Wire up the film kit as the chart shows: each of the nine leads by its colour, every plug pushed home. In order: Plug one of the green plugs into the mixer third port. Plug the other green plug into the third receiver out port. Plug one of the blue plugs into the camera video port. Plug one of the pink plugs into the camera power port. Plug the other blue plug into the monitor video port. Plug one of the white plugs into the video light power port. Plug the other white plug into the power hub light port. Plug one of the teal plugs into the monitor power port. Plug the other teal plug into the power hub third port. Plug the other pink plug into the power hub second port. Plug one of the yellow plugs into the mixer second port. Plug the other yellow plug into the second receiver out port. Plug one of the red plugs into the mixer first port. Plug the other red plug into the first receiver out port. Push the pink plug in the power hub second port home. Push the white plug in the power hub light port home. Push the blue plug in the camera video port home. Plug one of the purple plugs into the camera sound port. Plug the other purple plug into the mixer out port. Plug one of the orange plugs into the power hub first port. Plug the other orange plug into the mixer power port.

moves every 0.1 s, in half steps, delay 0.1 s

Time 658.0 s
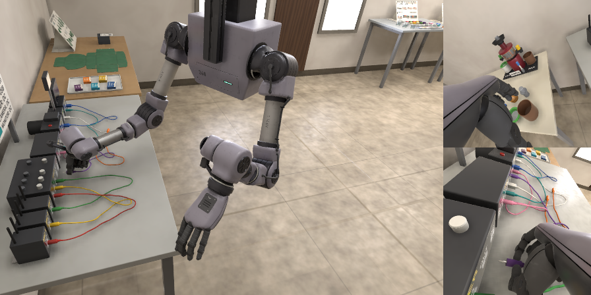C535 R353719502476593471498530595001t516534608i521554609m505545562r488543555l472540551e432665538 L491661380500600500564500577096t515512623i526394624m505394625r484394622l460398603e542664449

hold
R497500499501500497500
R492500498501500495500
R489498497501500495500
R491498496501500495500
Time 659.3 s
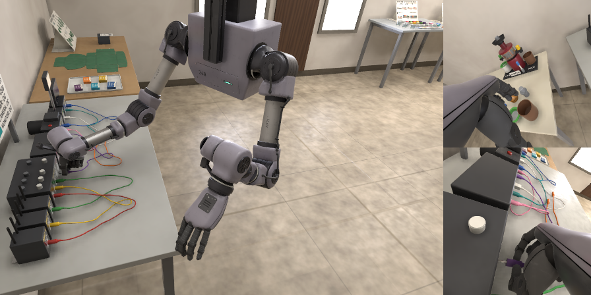C535 R349718501488596474501526597001t516534608i521554609m505545562r488543555l472540551e424658532 L491661380500600500564500577096t515512623i526394624m505394625r484394622l460398603e542664449

hold
hold
hold
hold
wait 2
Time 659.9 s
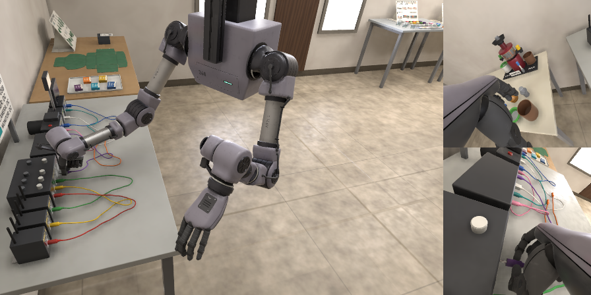C535 R349718501488596474501526597001t516534608i521554609m505545562r488543555l472540551e424658532 L491661380500600500564500577096t515512623i526394624m505394625r484394622l460398603e542664449

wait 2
R497498499
hold
R495500499
hold
R497500499
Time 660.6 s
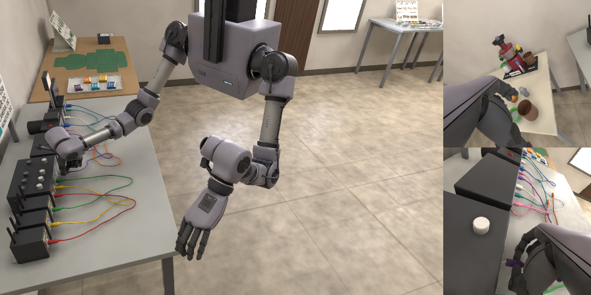C535 R348718500488596474501526597001t516534608i521554609m505545562r488543555l472540551e423658531 L491661380500600500564500577096t515512623i526394624m505394625r484394622l460398603e542664449

R497500499
hold
R497500499
R497500499
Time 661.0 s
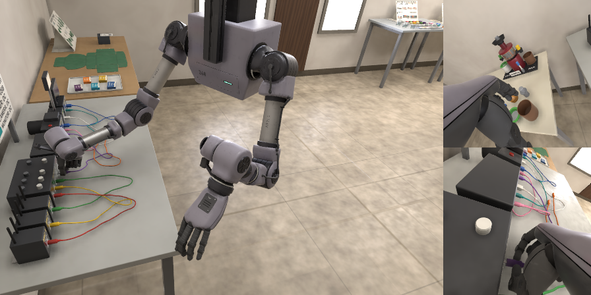C535 R348718500488596474501526597001t516534608i521554609m505545562r488543555l472540551e423658531 L491661380500600500564500577096t515512623i526394624m505394625r484394622l460398603e542664449

R495500499
hold
R497498499
R497498499
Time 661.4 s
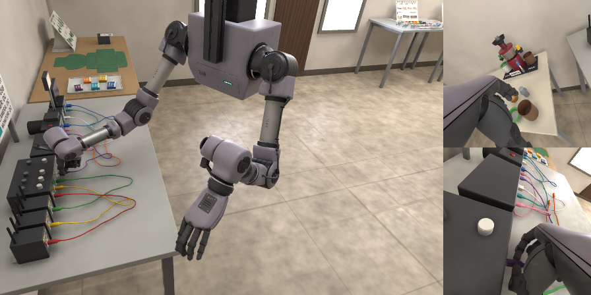C535 R347718500488596474501526597001t516534608i521554609m505545562r488543555l472540551e422657531 L491661380500600500564500577096t515512623i526394624m505394625r484394622l460398603e542664449

R496500498
R495500499
R495498499t502510496i499491495r500500501
R492500498t502512494i499489493
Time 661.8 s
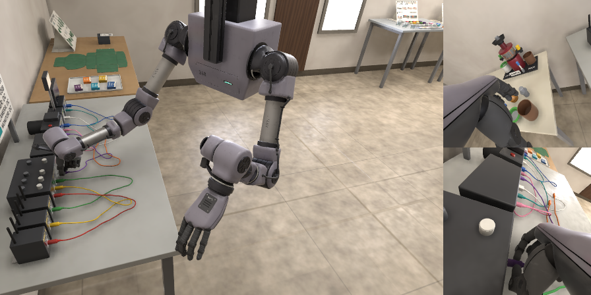C535 R347718500488596474501526597000t515534608i521554610m505545562r488543555l472540551e421657530 L491661380500600500564500577096t515512623i526394624m505394625r484394622l460398603e542664449

R500500500t503514493i499487492
hold
hold
hold
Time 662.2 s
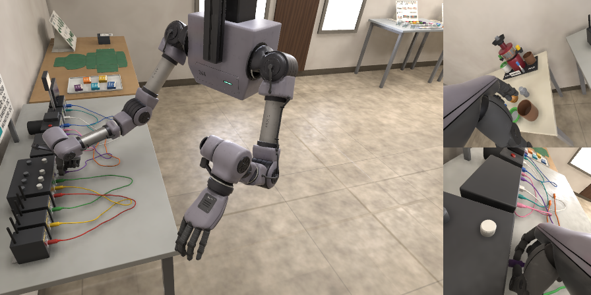C535 R346718500487596474501526597000t515535608i521554610m505545562r488543556l472540551e422657530 L491661380500600500564500577096t515512623i526394624m505394625r484394622l460398603e542664449

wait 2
R500500500t504516491i499485489
Rt504518490i499483488
R499498498t504516491i499485489
R496498498t503511494i499489493r500500499
R495498496t503508496i499492495
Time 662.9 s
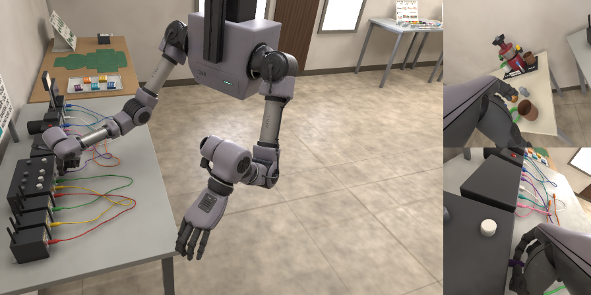C535 R346718500488596474501526597000t515535608i521554610m505545562r488543556l472540551e421656530 L491661380500600500564500577096t515512623i526394624m505394625r484394622l460398603e542664449

R495498496t503509496
R495498496t503511495i499490493
R496498498t504513494i499488492r500500501
Rt504514493i499486491
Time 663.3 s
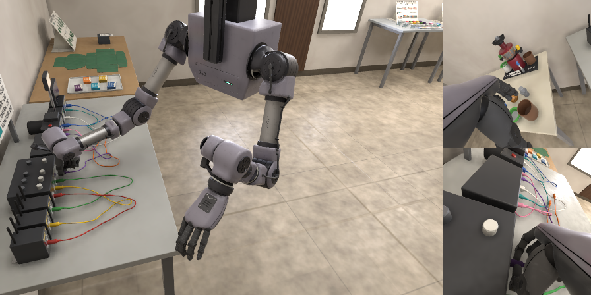C535 R346718500488596474501526597000t515535608i522554609m505545562r488543555l472540551e421656529 L491661380500600500564500577096t515512623i526394624m505394625r484394622l460398603e542664449

Rt504516492i499484490
Rt505518491i499483488
R495498499
R494498497
